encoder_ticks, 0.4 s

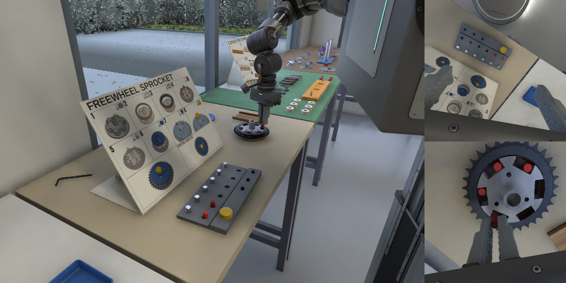R joints 86 70 -123 131 -62 -23 98, 300 -415 945, 0 0 -100, 72 -69 0, 9. L joints 138 6 -87 120 -69 45 -146, 315 16 1345, 0 0 -100, 0 100 0, 110. Torso joints 878. Base. Camera 296 588 1358, 17 -87 -45, -98 -19 0
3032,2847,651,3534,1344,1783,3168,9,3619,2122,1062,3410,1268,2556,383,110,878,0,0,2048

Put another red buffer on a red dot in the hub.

3026,2848,650,3530,1350,1779,3163,0,3619,2122,1061,3409,1268,2556,382,110,878,0,0,2048
